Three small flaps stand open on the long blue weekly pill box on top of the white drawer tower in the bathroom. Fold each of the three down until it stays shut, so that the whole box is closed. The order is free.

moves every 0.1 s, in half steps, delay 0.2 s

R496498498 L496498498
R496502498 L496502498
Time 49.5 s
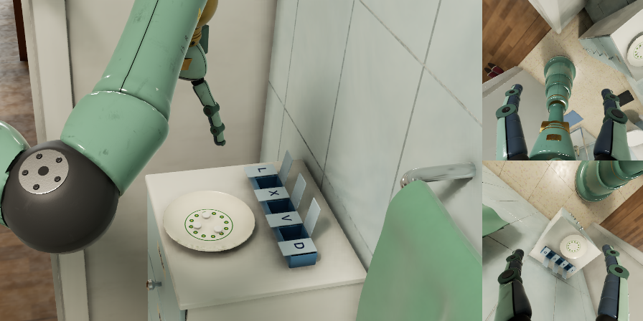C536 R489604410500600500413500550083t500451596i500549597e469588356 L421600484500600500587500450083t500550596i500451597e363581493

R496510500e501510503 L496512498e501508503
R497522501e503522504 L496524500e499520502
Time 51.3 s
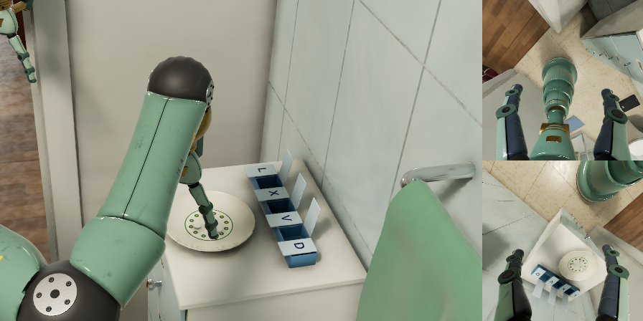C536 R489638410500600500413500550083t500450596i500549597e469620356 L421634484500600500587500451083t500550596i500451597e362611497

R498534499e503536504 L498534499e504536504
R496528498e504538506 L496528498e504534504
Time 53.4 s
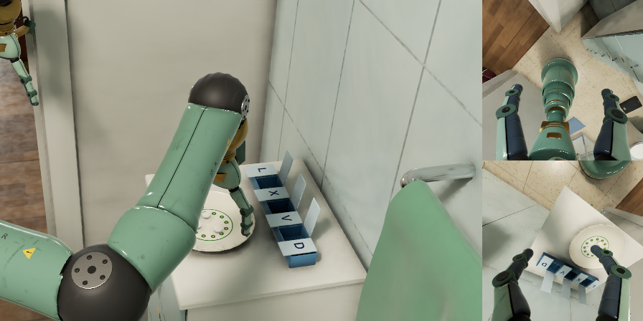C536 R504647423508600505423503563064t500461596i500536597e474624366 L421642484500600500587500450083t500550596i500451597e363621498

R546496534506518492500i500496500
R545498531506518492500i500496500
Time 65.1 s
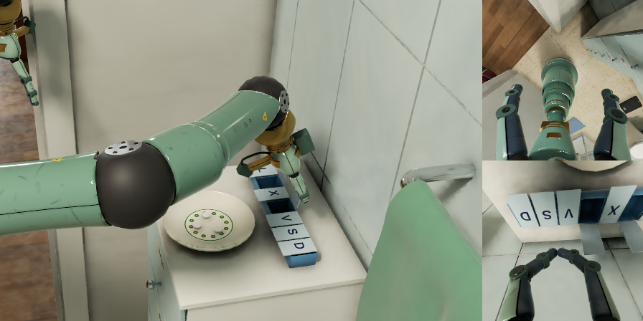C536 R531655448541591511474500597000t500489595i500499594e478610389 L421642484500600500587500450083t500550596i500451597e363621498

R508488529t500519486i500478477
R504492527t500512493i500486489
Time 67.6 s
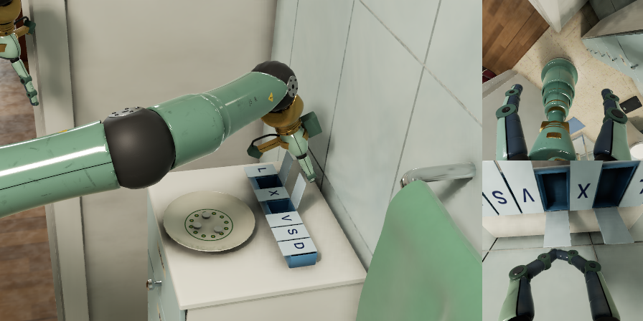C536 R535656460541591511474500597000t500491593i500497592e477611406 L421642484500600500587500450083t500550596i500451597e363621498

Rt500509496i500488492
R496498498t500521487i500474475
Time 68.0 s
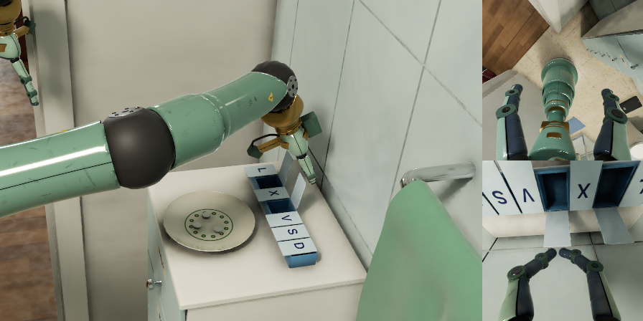C536 R535656460541591511474500597000t500489594i500499593e477611406 L421642484500600500587500450083t500550596i500451597e363621498

R491500500t500512493i500485488
R488498496t500504498i500495497
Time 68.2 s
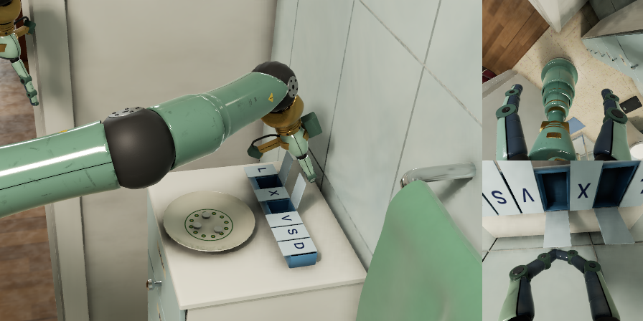C536 R535657460541591511474500597000t500491593i500496591e477611406 L421642484500600500587500450083t500550596i500451597e363621498

R487496494t500496501i500505503
R485496495i500505503
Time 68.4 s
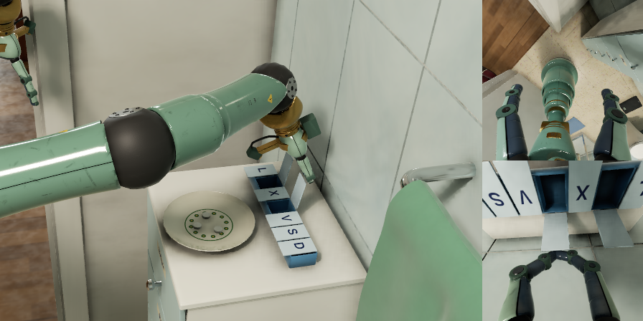C536 R534657460541591511474500597000t500491593i500496591e477611406 L421642484500600500587500450083t500550596i500451597e363621498

R485496495
R487496495t500508497i500491494
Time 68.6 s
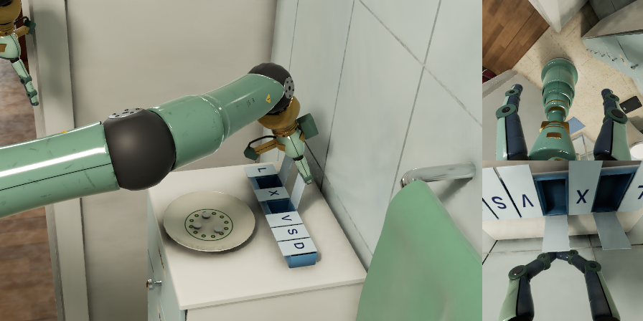C536 R533657460541591511474500597000t500490593i500497592e477610404 L421642484500600500587500450083t500550596i500451597e363621498

R487498495t500520489i500476478
R485498495t500526481i500471465
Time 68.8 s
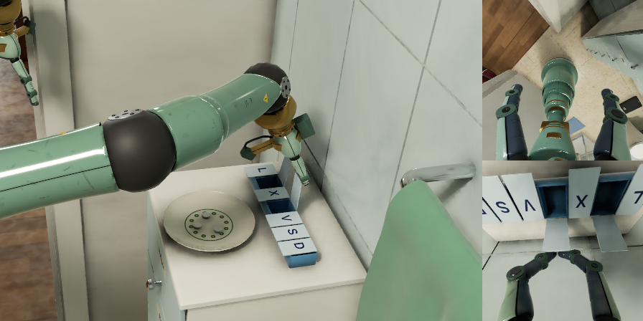C536 R532657460541591511474500597002t500488594i500501594e477610403 L421642484500600500587500450083t500550596i500451597e363621498

R485498495t500521486i500476474
R486498497t500514492i500483486
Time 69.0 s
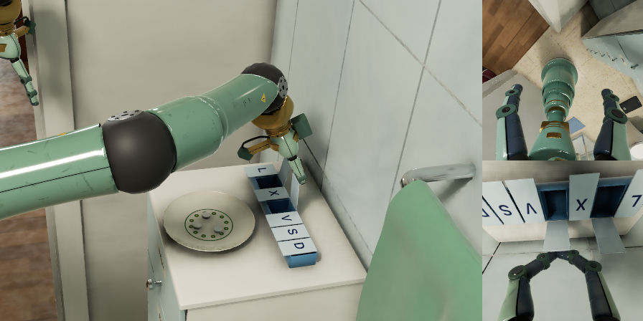C536 R531657459541591511474500597000t500491593i500497592e477610402 L421642484500600500587500450083t500550596i500451597e363621498

R486500497t500506497i500492495
R486500497t500498501i500503502
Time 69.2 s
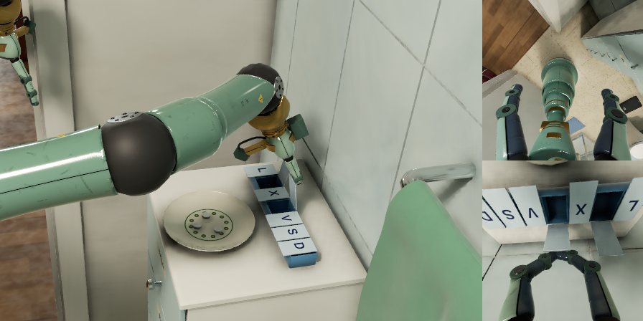C536 R530657459541591511474500597000t500492593i500496591e477609401 L421642484500600500587500450083t500550596i500451597e363621498

R487500495t500496501i500504503
R487502495
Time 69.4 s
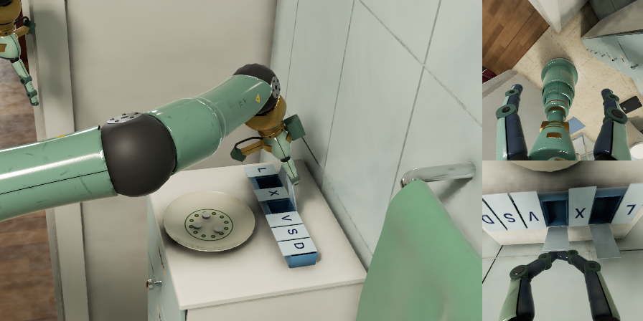C536 R529657459541591511474500597000t500491593i500497592e477609400 L421642484500600500587500450083t500550596i500451597e363621498

R487504495t500502498i500497498
R487504495t500516491i500480483
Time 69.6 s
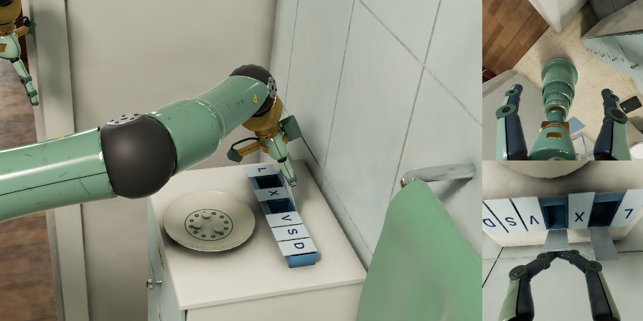C536 R528658458541591511474500597000t500489594i500499593e477609399 L421642484500600500587500451083t500550596i500451597e363621498

R487504495t500525482i500471466
R489504495t500522484i500475471
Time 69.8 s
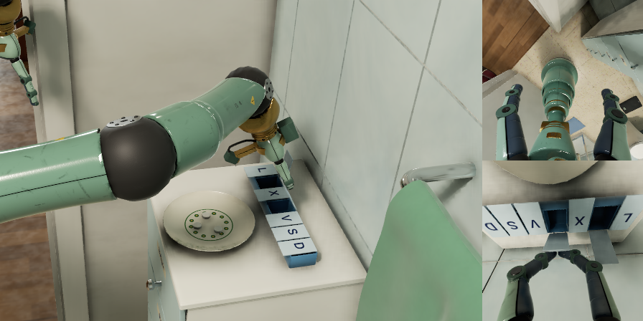C536 R526658458541591511474500597000t500488594i500500594e477609398 L421642484500600500587500450083t500550596i500451597e363621498

R488506496t500515491i500482484
R488506496t500508496i500491493
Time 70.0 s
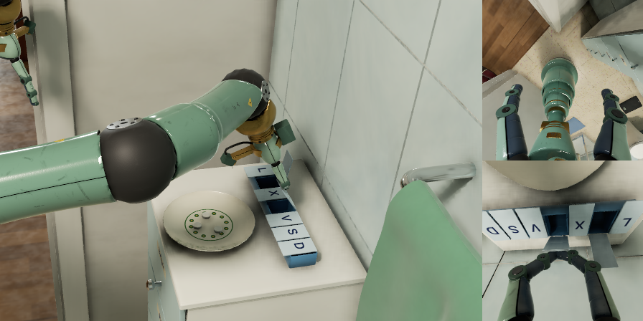C536 R525659458541591511474500597000t500491592i500496591e478609397 L421642484500600500587500450083t500550596i500451597e363621498

R490504497t500499500i500501501
R490506497t500496502i500505504
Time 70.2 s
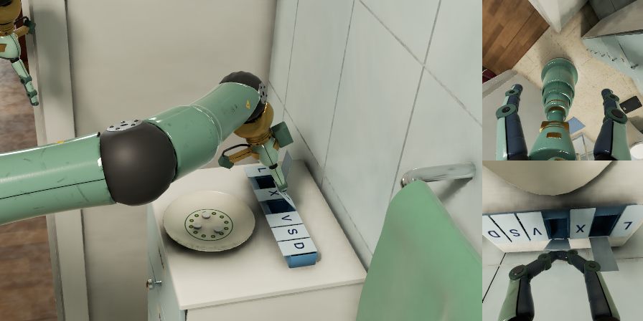C536 R524660457541591511474500597000t500492592i500496591e478609397 L421642484500600500587500450083t500550596i500451597e363621498

R489508499i500504503
R492508498t500499501i500501501
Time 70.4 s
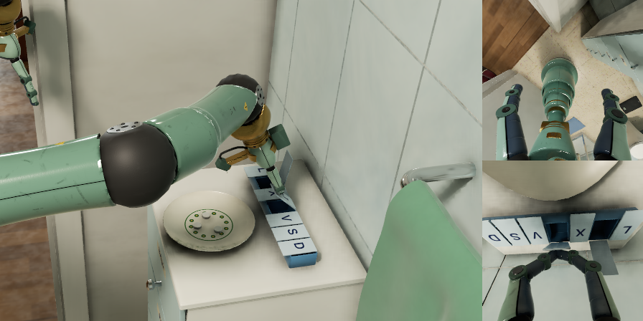C536 R524661457541591511474500597000t500491593i500498592e478609396 L421642484500600500587500450083t500550596i500451597e363621498

R493508496t500513493i500483486
R491508496t500524483i500472469
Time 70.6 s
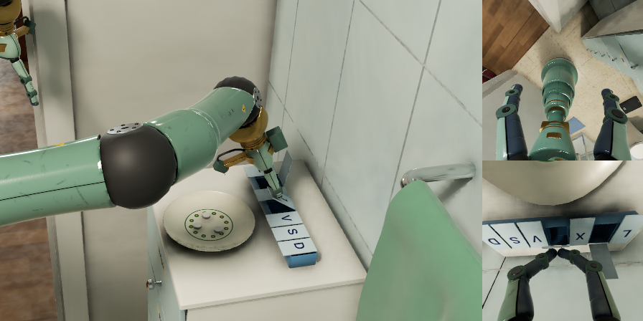C536 R523662457541591511474500597001t500488594i500500594e478610396 L421642484500600500587500450083t500550596i500451597e363621498

R491508496t500524481i500473466
R493506496t500518488i500480480
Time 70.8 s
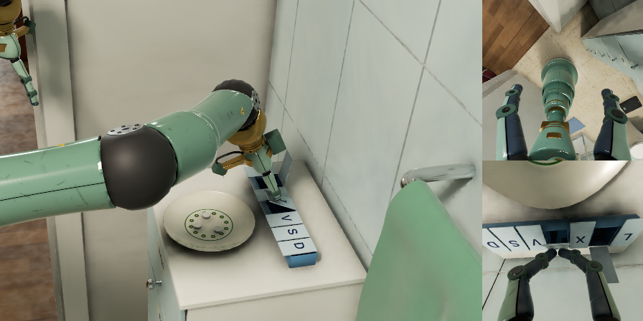C536 R522663457541591511474500597000t500490594i500498593e478610396 L421642484500600500587500451083t500550596i500451597e363621498

R496506498t500510494i500488490
R498506499t500502499i500497499
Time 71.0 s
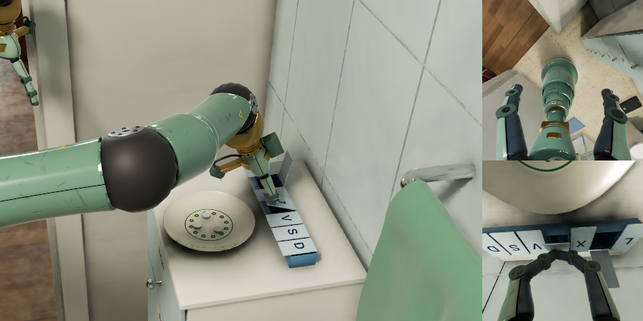C536 R522664457541591511474500597000t500492592i500496591e478610395 L421642484500600500587500450083t500550596i500451597e363621498

R498504499t500496502i500505504
R498502499
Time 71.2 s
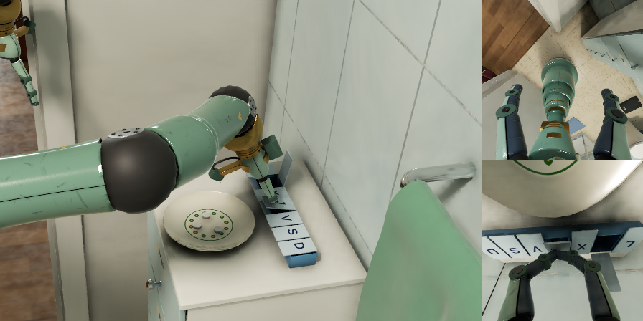C536 R522665457541591511474500597000t500491592i500496591e478611395 L421642484500600500587500450083t500550596i500451597e363621498

R498502499
Rt500508497i500491494
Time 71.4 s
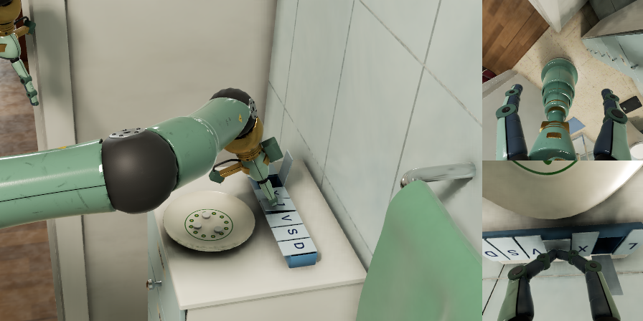C536 R522666457541591511474500597000t500490593i500498592e478611396 L421642484500600500587500450083t500550596i500451597e363621498

R497500496t500520488i500476477
Rt500526480i500471464
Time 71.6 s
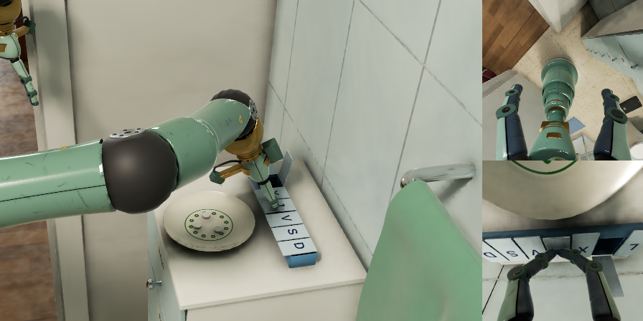C536 R522666457541591511474500597002t500488594i500501594e478611396 L421642484500600500587500450083t500550596i500451597e363621498

R498500499t500520486i500476475
R497500501t500513492i500484487
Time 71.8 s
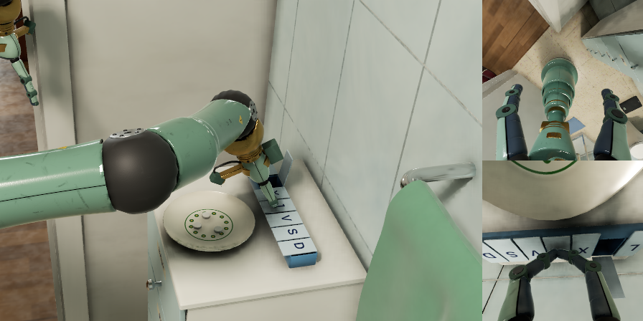C536 R522667457541591511474500597000t500491593i500497592e478611396 L421642484500600500587500450083t500550596i500451597e363621498

R496500500t500505497i500493496
R496502500t500497501i500504503
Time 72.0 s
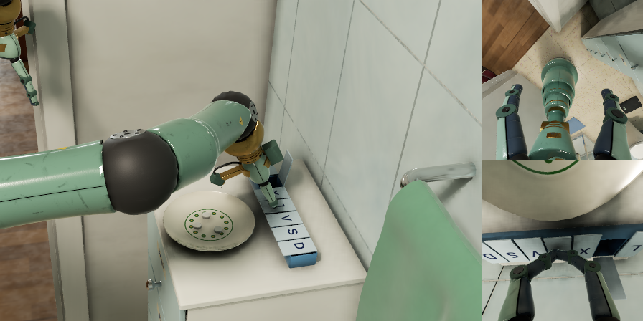C536 R522667456541591511474500597000t500492593i500496591e478611396 L421642484500600500587500450083t500550596i500451597e363621498

Rt500496501i500505503
R496498498t500498501i500502501
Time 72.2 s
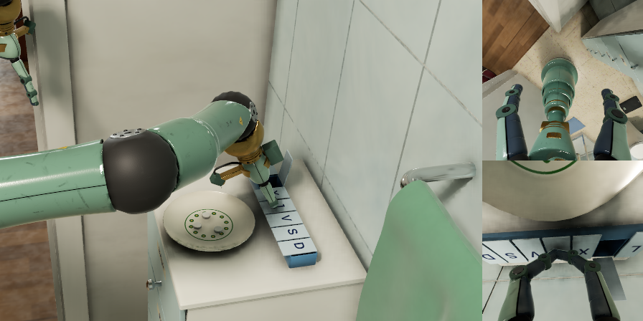C536 R522667457541591511474500597000t500491593i500497592e478611396 L421642484500600500587500450083t500550596i500451597e363621498

Rt500510494i500485487
Rt500521485i500474470
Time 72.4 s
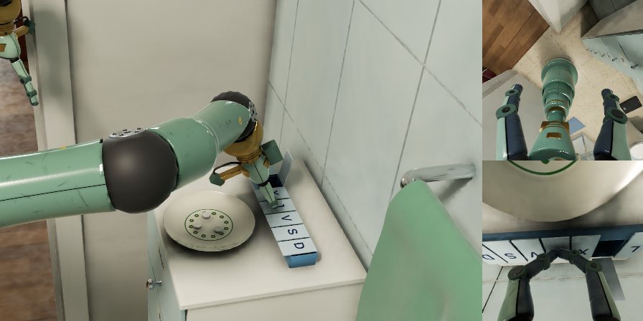C536 R522667457541590511474500597000t500490593i500500593e478611396 L421642484500600500587500451083t500550596i500451597e363621498

Rt500523482i500473467
Rt500521483i500476471
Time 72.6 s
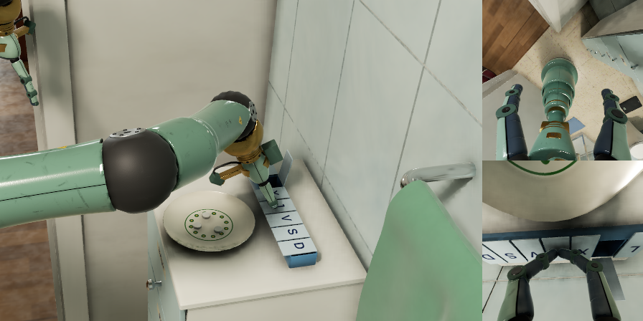C536 R522667457541591511474500597000t500490593i500498592e478611396 L421642484500600500587500451083t500550596i500451597e363621498

Rt500520484i500477473
Rt500518485i500478475
Rt500512491i500484485
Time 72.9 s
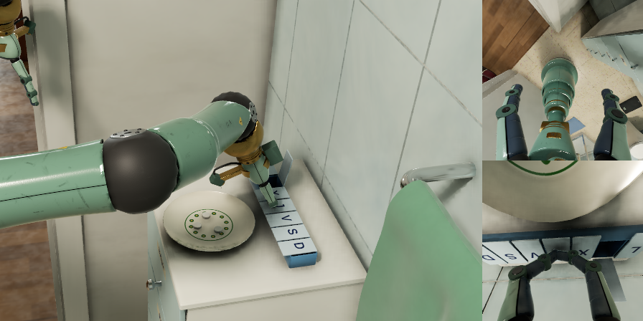C536 R522667457541591511474500597000t500492591i500497590e478611396 L421642484500600500587500450083t500550596i500451597e363621498

Rt500505497i500492495
Rt500497501i500502502
Rt500494503i500507505
hold
Rt500497502i500504503
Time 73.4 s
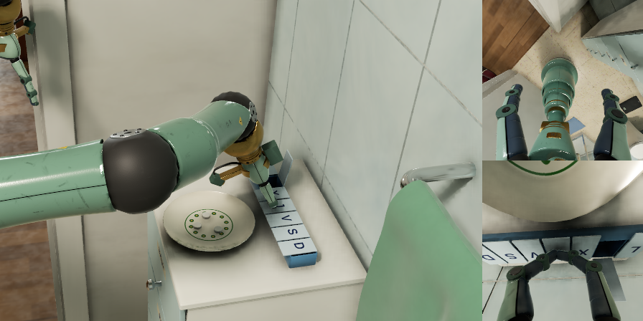C536 R522667457541591511474500597000t500490592i500497591e478611396 L421642484500600500587500450083t500550596i500451597e363621498

R498498499t500510495i500486489
R500494500t500522486i500473473
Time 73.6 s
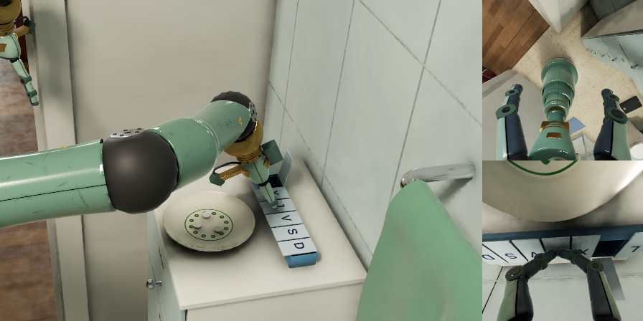C536 R522667457541591511474500597002t500488593i500501594e478611396 L421642484500600500587500451083t500550596i500451597e363621498

R499486502t500525481i500471465
R499476502t500523484i500474471
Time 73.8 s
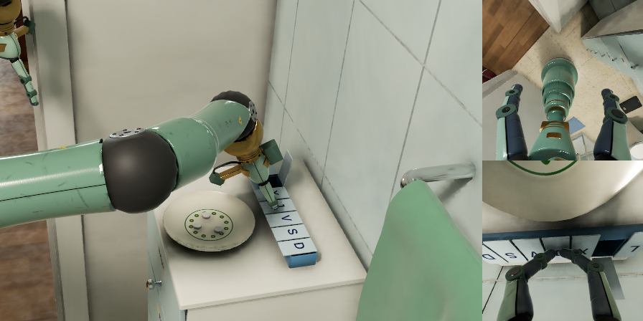C536 R522667457541591511474500597000t500489593i500500593e478611396 L421642484500600500587500451083t500550596i500451597e363621498

R500476500t500523484i500474472
Rt500524484i500473472
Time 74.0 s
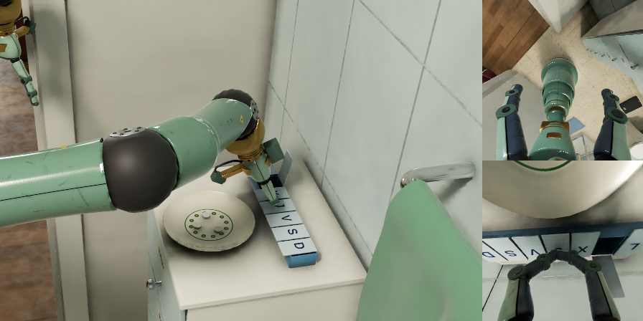C536 R522666457541591511474500597000t500492592i500496590e478611396 L421642484500600500587500450083t500550596i500451597e363621498

Ri500472471
Rt500524482i500472469
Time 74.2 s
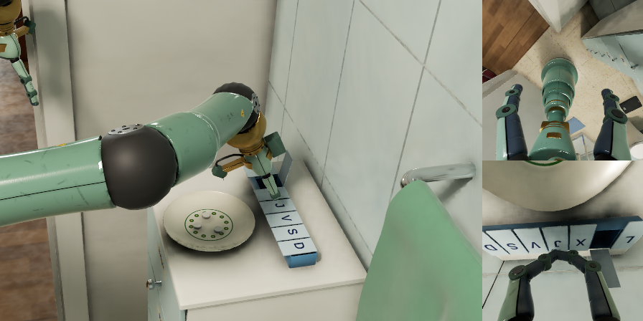C536 R523663457541591511474500597000t500492592i500497591e478610396 L421642484500600500587500450083t500550596i500451597e363621498

Rt500521485i500475475
Rt500515491i500482485
Rt500507497i500491495
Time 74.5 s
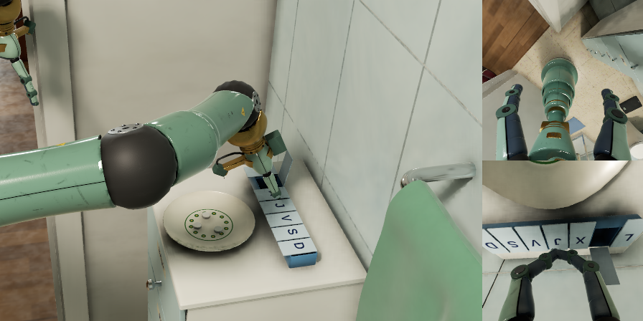C536 R523663457541591511474500597000t500491594i500497593e478610396 L421642484500600500587500450083t500550596i500451597e363621498

Rt500499501i500502502
Rt500498501i500503502
hold
Rt500501499i500499499
Rt500514492i500482486
Rt500524483i500472469
Ri500474471
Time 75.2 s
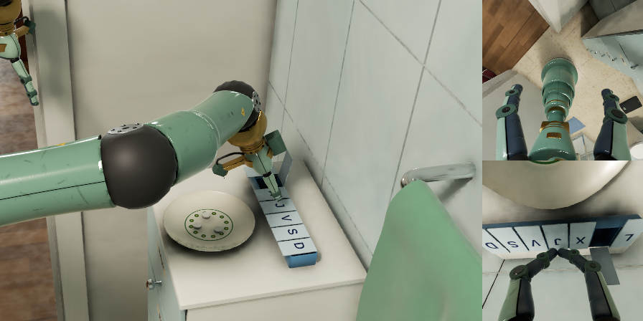C536 R523663457541591511474500597000t500489595i500499594e478610396 L421642484500600500587500451083t500550596i500451597e363621498

Rt500515491i500482484
Rt500508496i500492494
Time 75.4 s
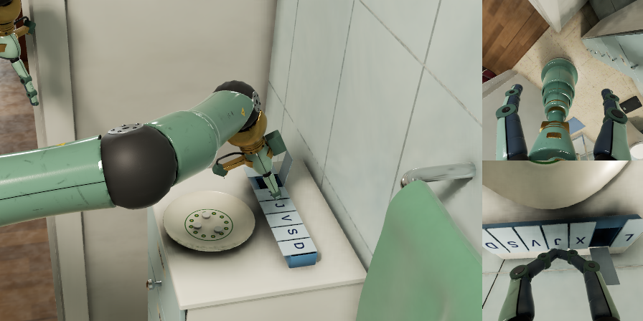C536 R523663457541591511474500597000t500491594i500496592e478610396 L421642484500600500587500450083t500550596i500451597e363621498

R499492502t500499500i500502501
R504478506t500497501i500504503
R506470510i500503502
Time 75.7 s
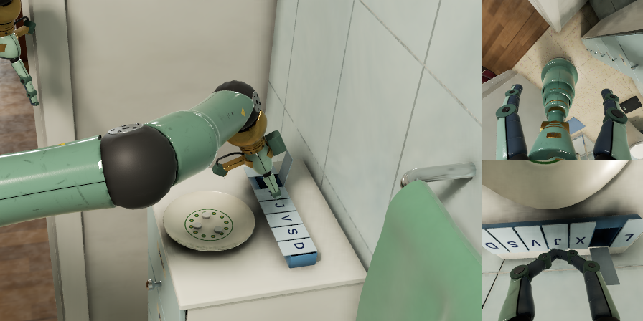C536 R523663457541591511474500597000t500491594i500497592e478610396 L421642484500600500587500450083t500550596i500451597e363621498

R511468514t500503498i500497498
R513470518t500516491i500480483
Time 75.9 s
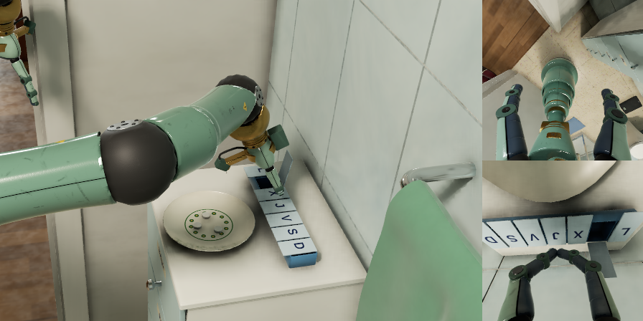C536 R524660458541591511474500597000t500489594i500499594e478609397 L421642484500600500587500450083t500550596i500451597e363621498

R513472522t500525481i500472466
R515476523t500522484i500474470
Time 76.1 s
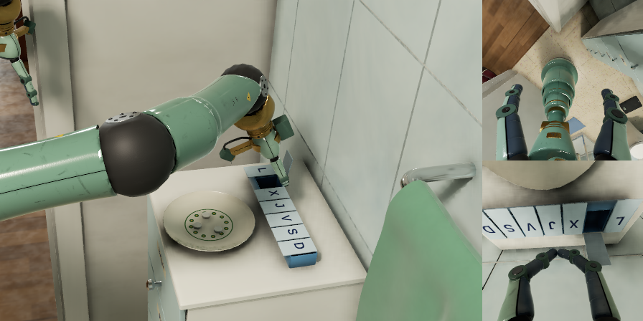C536 R526657460541591511474500597000t500490594i500499593e477608399 L421642484500600500587500450083t500550596i500451597e363621498

R514480525t500515490i500481483
R512484526t500508496i500490494
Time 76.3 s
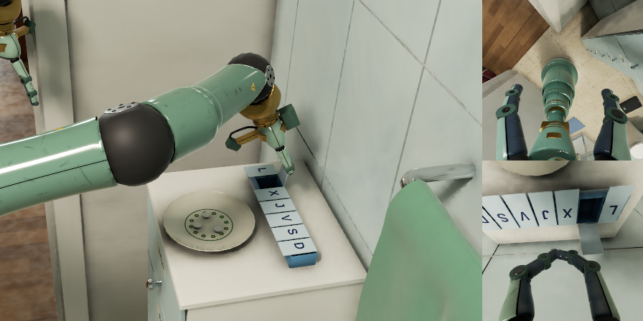C536 R527655463541591511474500597000t500492593i500496591e477608403 L421642484500600500587500451083t500550596i500451597e363621498

R509490527t500499500i500501501
R507494526t500496501i500505503
